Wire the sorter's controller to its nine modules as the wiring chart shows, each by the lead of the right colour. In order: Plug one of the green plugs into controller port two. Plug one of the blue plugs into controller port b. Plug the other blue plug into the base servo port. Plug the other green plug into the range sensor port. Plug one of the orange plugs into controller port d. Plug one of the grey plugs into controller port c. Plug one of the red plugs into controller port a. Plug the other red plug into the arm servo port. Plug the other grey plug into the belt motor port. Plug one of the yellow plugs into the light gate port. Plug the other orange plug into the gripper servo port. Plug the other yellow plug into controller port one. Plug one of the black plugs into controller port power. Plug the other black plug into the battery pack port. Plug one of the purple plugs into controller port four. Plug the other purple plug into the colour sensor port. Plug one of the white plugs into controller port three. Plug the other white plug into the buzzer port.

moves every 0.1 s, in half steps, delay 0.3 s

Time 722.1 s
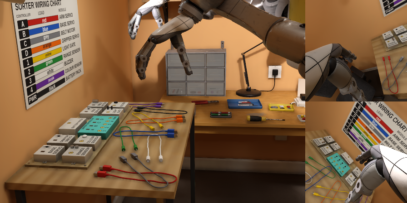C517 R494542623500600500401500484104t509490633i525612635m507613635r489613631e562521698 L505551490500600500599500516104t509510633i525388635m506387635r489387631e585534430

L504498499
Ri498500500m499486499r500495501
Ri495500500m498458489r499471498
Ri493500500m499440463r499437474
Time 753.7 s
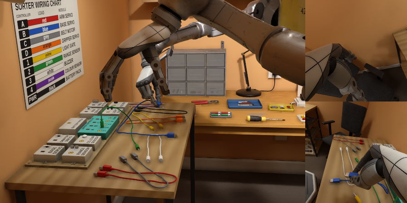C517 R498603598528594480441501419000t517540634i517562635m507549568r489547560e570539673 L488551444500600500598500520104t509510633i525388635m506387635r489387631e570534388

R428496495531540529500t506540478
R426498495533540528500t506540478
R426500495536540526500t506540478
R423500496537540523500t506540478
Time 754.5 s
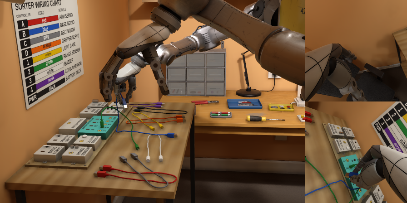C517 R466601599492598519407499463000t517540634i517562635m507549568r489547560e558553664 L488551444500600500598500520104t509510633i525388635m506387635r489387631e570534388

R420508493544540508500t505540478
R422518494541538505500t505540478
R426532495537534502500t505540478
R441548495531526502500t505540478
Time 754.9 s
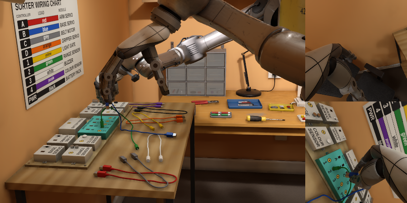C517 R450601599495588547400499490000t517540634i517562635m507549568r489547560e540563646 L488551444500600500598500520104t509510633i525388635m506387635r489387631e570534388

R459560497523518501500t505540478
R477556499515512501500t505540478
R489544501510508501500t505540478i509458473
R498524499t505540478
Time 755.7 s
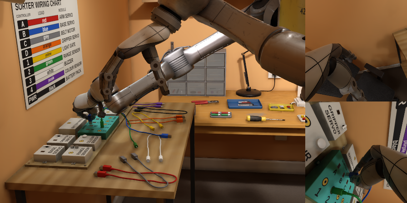C517 R434617599511571569402498518000t517540634i517562635m507549568r489547560e523570615 L488551444500600500598500520104t509510633i525388635m506387635r489387631e570534388

Rt502519493
Rt502519493r500500501
Rt502519493m500500501
Rt502519493
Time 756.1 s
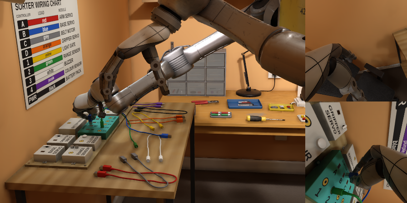C517 R434617599511571569402498517000t517539634i520562635m507549566r489547559e523569615 L488551444500600500598500520104t509510633i525388635m506387635r489387631e570534388

Rt502519493
hold
hold
R502498501503504505500
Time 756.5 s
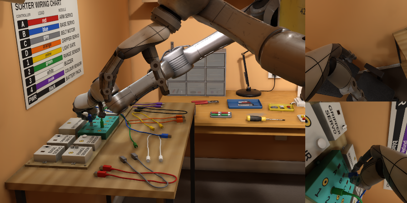C517 R434617600511571569402498517000t517539634i522562635m507549567r489547560e523569615 L488551444500600500598500520104t509510633i525388635m506387635r489387631e570534388

R504500501505508510500
R504500499508510515500
R504500499509512518500
R504498501509512518500
R504498501508510515500
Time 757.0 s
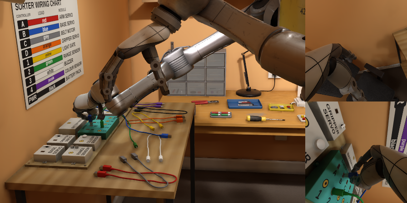C517 R434617600510570570402493521000t517539634i522562635m507549567r489547560e523570614 L488551444500600500598500520104t509510633i525388635m506387635r489387631e570534388

R504500501507508511500t505519493i499478490
R504500501506506508500t505519493
Rt506520493
Rt507520493i491480490
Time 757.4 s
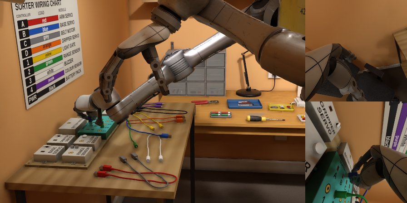C517 R434617600508567574406481528000t517539634i522562635m507549567r489547560e523572611 L488551444500600500598500520104t509510633i525388635m506387635r489387631e570534388

Rt508520493i490480490
Rt508520492
Rt509522492i501481492
Rt509523491i502482492
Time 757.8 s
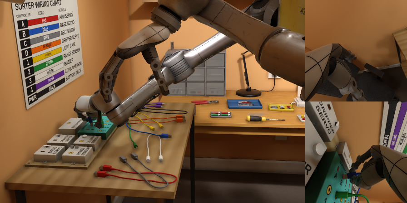C517 R434617600507566575407478529000t517539634i523560635m507549567r489547560e523573609 L488551444500600500598500520104t509510633i525388635m506387635r489387631e570534388

Rt510523492
Rt509522492
Rt509522492
R502498501501500498500t509521492
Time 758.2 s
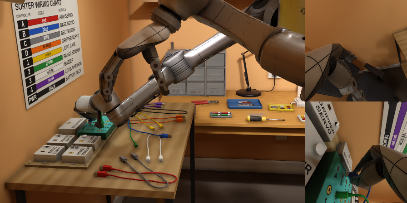C517 R434617600507566575407478529001t516538634i517561635m507549567r489547560e523573609 L488551444500600500598500520104t509510633i525388635m506387635r489387631e570534388

R502498501499496491500t509521492
R502498501499492485500t509521492
R502498501497490482500t509521492
R499496502497490482500t509521492
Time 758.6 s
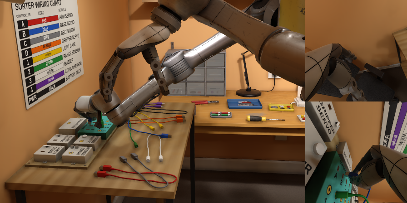C517 R434617600508566575407479529001t517538634i517562635m507549567r489547560e523573609 L488551444500600500598500520104t509510633i525388635m506387635r489387631e570534388

R499496502498490480500t509521492
R500498500500490481500t509521492
R502498501499492485500t509521492
R502498501498494487500t509521492
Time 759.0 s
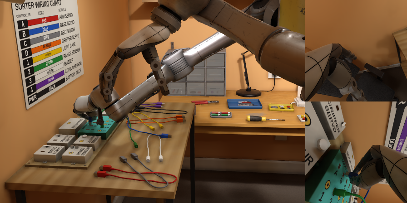C517 R434617600511566575403491522001t517538634i517562635m507549567r489547560e522571611 L488551444500600500598500520104t509510633i525388635m506387635r489387631e570534388

R502498501499494491500t509521492
R502498501500496494500t509521492
Rt509521492
Rt509521492
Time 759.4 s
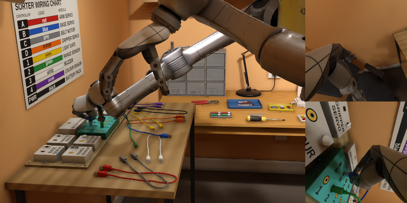C517 R434617600514565575401502517001t517538634i517562635m507549567r489547560e522569611 L488551444500600500598500520104t509510633i525388635m506387635r489387631e570534388

Rt509521492
Rt509521492
Rt509521492
R503500499500498500500t509521492
R503500499500496500500t509521492
R502504501t509521492
R503506503t509521492
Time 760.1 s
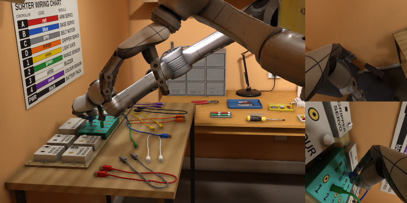C517 R434617600515564575401504516001t517538634i517562635m507549567r489547560e521569611 L488551444500600500598500520104t509510633i525388635m506387635r489387631e570534388

R504508501t509521492
R503506499t509521492
Rt509521492
Rt509521492
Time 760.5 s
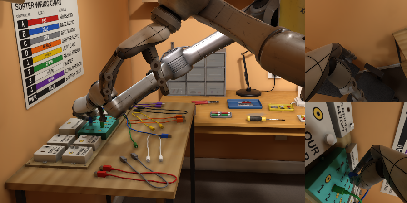C517 R434619600513564575401504514001t517538634i517562635m507549567r489547560e522569612 L488551444500600500598500520104t509510633i525388635m506387635r489387631e570534388

R502500501t509522491i504479491
Rt509521492i504481492
R502502501t509526489i505476489
R503506499t509530486i505471485
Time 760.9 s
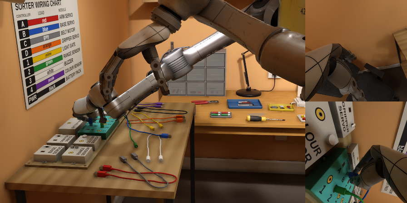C517 R434619600513564575401504514001t517538634i517562635m507549567r489547560e522570611 L488551444500600500598500520104t509510633i525388635m506387635r489387631e570534388

R503510499t509534484i506467482
R504516501t510538480i508464479
R503520505t510542477i509460476
R503520505t510542476i509460475
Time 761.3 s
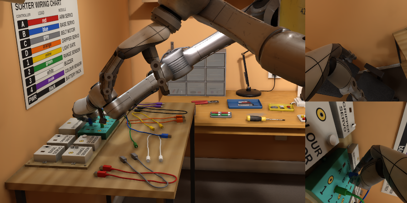C517 R434620599513564576401504514000t517539634i517562635m507549567r489547560e522570611 L488551444500600500598500520104t509510633i525388635m506387635r489387631e570534388

R504520506t510542477
Rt510541477
R503512505
hold
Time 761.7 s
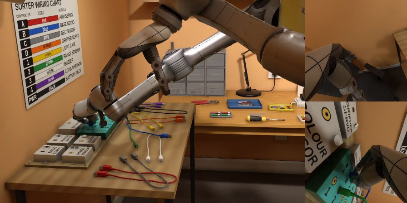C517 R434622600513564576401504514000t517540634i517562635m507549567r489547560e522571610 L489551444500600500598500520104t509510633i525388635m506387635r489387631e570534388

hold
Rt507528487i506472486
Rt501507498i501493498
Rt500499500i500501500
hold
Ri500501500
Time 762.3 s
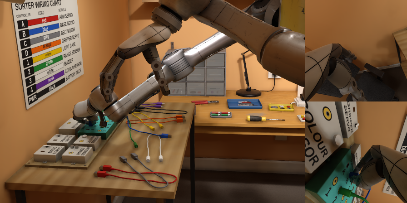C517 R434622600513564576401504514000t517540634i517562635m507549567r489547560e522571610 L489551444500600500598500520104t509510633i525388635m506387635r489387631e570534388

Rt500500499
Rt500498499i500504500
Rt499494500i499508500m500498503r500498504
Rt499494500i499509500m500499504r500499505
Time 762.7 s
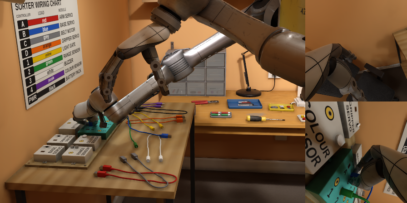C517 R434623600513564576401504514003t516537634i517563635m507549567r489547560e522572610 L488552444500600500598500520104t509510633i525388635m506387635r489387631e570534388

Rt500497501i499510501m500500506r500499506
R502498501i499509501m500500504r500499506
R499484491i499508501m500497505r500499505e492488493
R497462482i499505501m500498505r500498504
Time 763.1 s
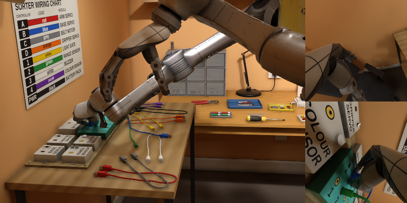C517 R434623600513564576401504514009t516532634i517566634m507548570r489546563e522572610 L488551444500600500598500520104t509510633i525388635m506387635r489387631e570534388

R497434476i500498501m500500506
R499418477i501494500
R500416481i501493500r500500501
R501428485500500500500
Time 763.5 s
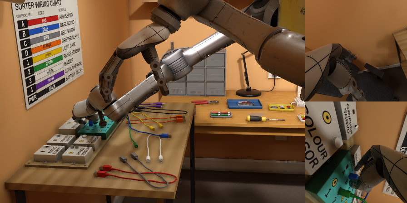C517 R433620598513564576401504514013t515532634i516576635m507546576r489544570e521570610 L488552444500600500598500520104t509510633i525388635m506387635r489387631e570534388

R501442492
R501456496
R503478499
hold
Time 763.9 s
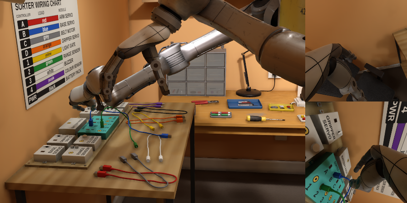C517 R433605594513565575401504513011t515532634i517570636m507547580r489544571e519564610 L488551444500600500598500520104t509510633i525388635m506387635r489387631e570534388

R502498501
hold
R506498500497498501500t500498500i500502500e500494506
R520500502487490502500t500497500i500503500
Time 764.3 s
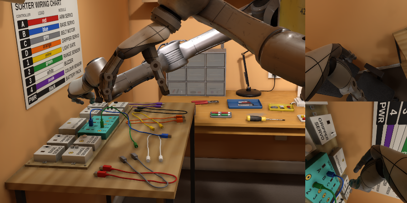C517 R433599593513564575401504514010t515532634i517570636m507547580r489544571e518562611 L488551444500600500598500520104t509510633i525388635m506387635r489387631e570534388

R535500503474480502500
R550502508464472501500
R558502508456466500500
R562502510453464497500
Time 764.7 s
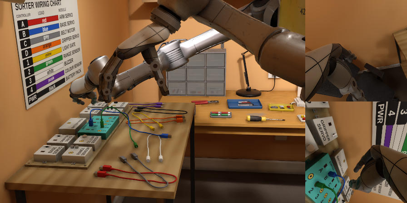C517 R435600593509569572400504509013t515530634i517572636m507547580r489544571e519562614 L488552444500600500598500520104t509510633i525388635m506387635r489387631e570534388

R560504509452462493500
R558504508453462489500
R558504508454462487500
R558504508452464485500e568470577
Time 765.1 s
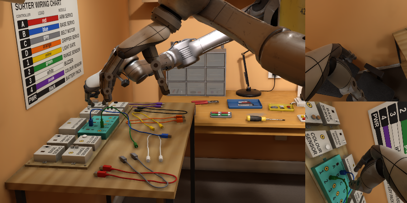C517 R446601593494587549401503483015t515529634i517572636m507547580r489544571e531564635 L488551444500600500598500520104t509510633i525388635m506387635r489387631e571534388

R556506508454464481500
R554508507455462477500
R553510507458462474500
R551510506459462472500
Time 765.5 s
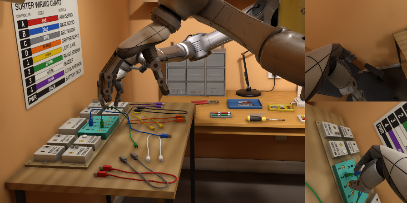C517 R457603593494598518410503457015t515529634i517572636m507547580r489544571e547561653 L488551444500600500598500520104t509510633i525388635m506387635r489387631e570534388

R549512505462462469500
R547514505464462467500
R546516502466462464500
R546520500468462462500
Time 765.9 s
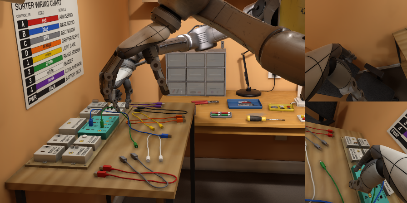C517 R468606593511599490425502433015t515529634i517572636m507547580r489544571e555553662 L488551444500600500598500520104t509510633i525388635m506387635r489387631e570534388

R545522498471462461500
R541524497475464460500
R535524495480466464500
R528520497487472470500
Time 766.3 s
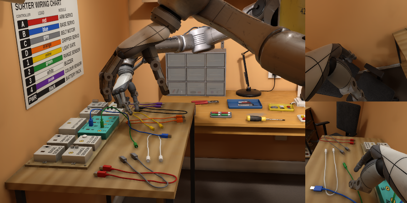C517 R478610593539589476446501416015t515529634i517572636m507547580r489544571e552554660 L488551444500600500598500520104t509510633i525388635m506387635r489387631e570534388

R522514497490480478500
R513506498496490486500
R505500497499496496500
hold
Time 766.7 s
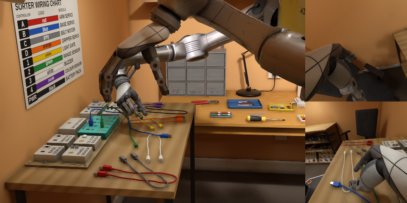C517 R486614593563574476465499406015t515529634i517572636m507547580r489544571e544561651 L488552444500600500598500520104t509510633i525388635m506387635r489387631e570534388

R503498499
hold
hold
R503500499
hold
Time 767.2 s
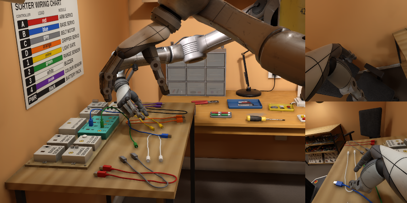C517 R487615593567571477468499405015t515529634i517572636m507547580r489544571e542562648 L488551444500600500598500520104t509510633i525388635m506387635r489387631e570534388

hold
hold
R538500487
R573506475501500498500
R593522472
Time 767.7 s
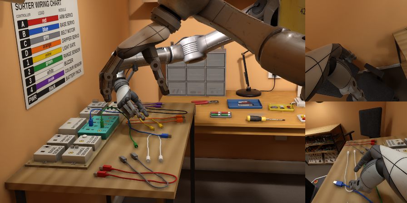C517 R487615593567571477468499405015t515529634i517572636m507547580r489544571e542562648 L488551444500600500598500520104t509510633i525388635m506387635r489387631e570534388

R586540474500502500500
R557560481
R521568492
R501558498
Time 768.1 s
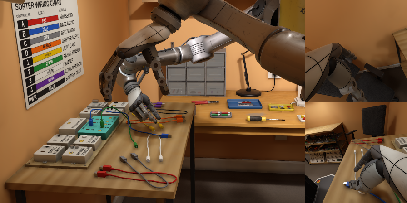C517 R498617589567571478468500405015t515529634i517572636m507547580r489544571e550564654 L488551444500600500598500520104t509510633i525388635m506387635r489387631e570534388

R498540499
R502518501
hold
hold
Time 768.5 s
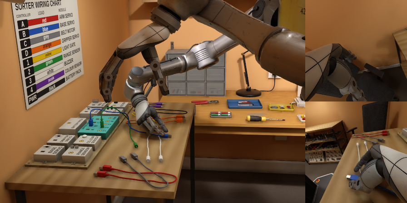C517 R505630587567571477467500405015t515529634i517572636m507547580r489544571e554570653 L488552444500600500598500520104t509510633i525388635m506387635r489387631e570534388

R503500499
hold
hold
R503500499500500500500t500501500i499498500
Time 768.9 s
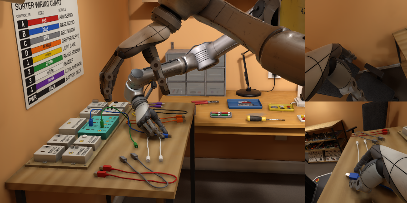C517 R504632587567571477467500405014t515530634i517572636m507547580r489544571e554571652 L488551444500600500598500520104t509510633i525388635m506387635r489387631e570534388

Rt501505500i500495500
Ri500494500
Rt501505500i501494500
Rt501505500i501494500
Rt501505500i501494500
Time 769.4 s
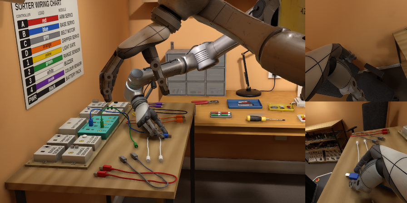C517 R504632587567571477467501405013t515530634i516571636m507547580r489544571e554571652 L488551444500600500598500520104t509510633i525388635m506387635r489387631e570534388

Rt501505500i500494500
Rt501513496i502487495m500500499r500500499
Rt503530488i505471486m500500497r500500497
Rt506544476i509460474m500500496
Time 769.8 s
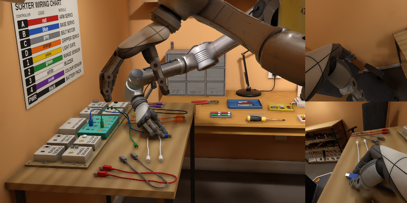C517 R504632587567571477467501405005t516534635i517564636m507547580r489544571e554571652 L488551444500600500598500520104t509510633i525388635m506387635r489387631e570534388

Rt506544476i509460474r500500497
R503492499t506544476i509458474m500500497r500500497
R503484499t505538481i508462478m500500497r500500497
R502470501t503529487i507467483m500500497r500501497
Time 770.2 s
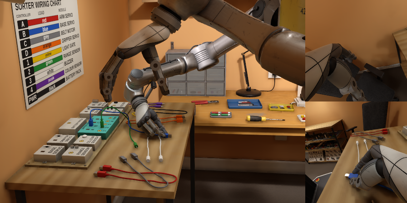C517 R504632587567571477467501405002t516536634i518561635m507547578r489544569e554571652 L488551444500600500598500520104t509510633i525388635m506387635r489387631e570534388

R503460499t502521492i505474489m500500497r500501497
R503458499t501519493i504477491m500500497r500501497
R502462501t501520493m500500497r500501497
R502474501t501521493m500500497r500501497
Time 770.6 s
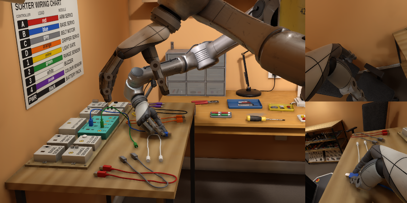C517 R505630587567571477467500405001t516538634i517563636m507547574r489544565e554570653 L488551444500600500598500520104t509510633i525388635m506387635r489387631e570534388

Rt502521493m500500497
Rt502522492m500501497r500501499
Rt502523492
R501496498t502522492
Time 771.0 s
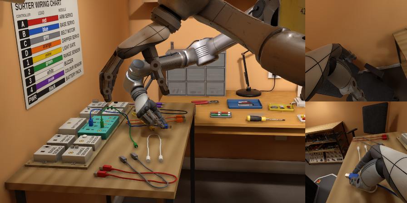C517 R505622587567571477467500405003t516536634i517562636m507548570r489545561e555567656 L488551444500600500598500520104t509510633i525388635m506387635r489387631e570534388

R497478495502500507500t502522492
R490452492505498516500t502522492
R477426486508496526500t502522492
R465412478510496533500t502522492e480446515
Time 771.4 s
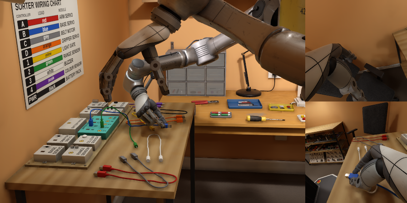C517 R504622587567571477467500405003t516536634i517562636m507549568r489546560e555567656 L488551444500600500598500520104t509510633i525388635m506387635r489387631e570534388

R447418468511498537500t502522492e468456500
R431434461510498539500t502522492
R417458456510496539500t502524491i504477490
R412478454510496539500t502529489i505472487
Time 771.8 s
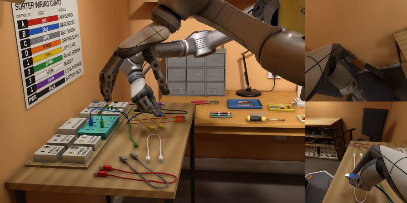C517 R498608584552584484470500405003t516536634i517562636m507549568r489546560e553559659 L488551444500600500598500520104t509510633i525388635m506387635r489387631e570534388

R409490451510496539500t503533486i506468484
R411496452512496540500t504537483i507464480
R411498452512496542500t505540480i508461477
R410498454510498541500t505544476i509458473
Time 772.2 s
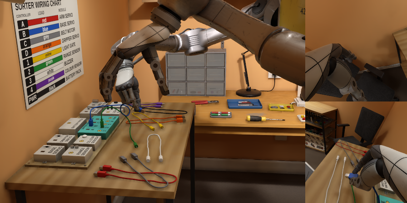C517 R479601575528596492472500404003t516536634i518562636m507549568r489546560e544555654 L488552444500600500598500520104t509510633i525388635m506387635r489387631e570534388

R408498453510498541500t505544476
R408500453509496543500t505543477
R409500451509496543500t505542477
R411502452509496543500t505542478
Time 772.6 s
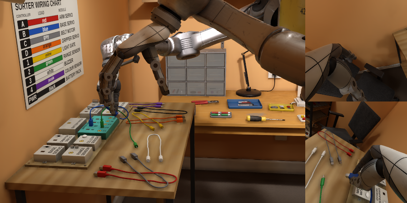C517 R459600566502600499474500403002t516537634i517562636m507549568r489546560e534557643 L488551444500600500598500520104t509510633i525388635m506387635r489387631e570534388

R410502454510496541500t505542478
R410504454509496543500t505542478i509456472
R408504453509498543500t505542477
R410508454507498542500t505542478
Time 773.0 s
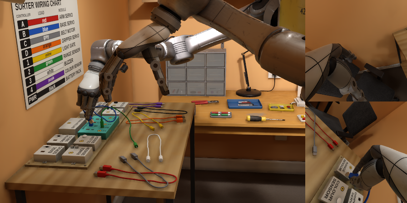C517 R438600556474596505478499403002t516538634i517563636m507549568r489546560e526560631 L488551444500600500598500520104t509510633i525388635m506387635r489387631e570534388

R413518457508496540500t505542478
R420536461507496538500t504542478
R438552469507498532500t504542478
R460566481505500525500t504541478
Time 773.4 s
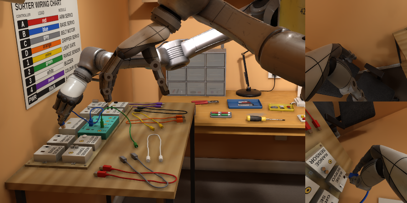C517 R418601547448585510480499402002t516538634i518563636m507549568r489546560e520562618 L488551444500600500598500520104t509510633i525388635m506387635r489387631e570534388

R480562489503500516500t504541478
R493550496501500511500t504541478
R500530500t504541478
R504516501501500504500t504540479i509457473
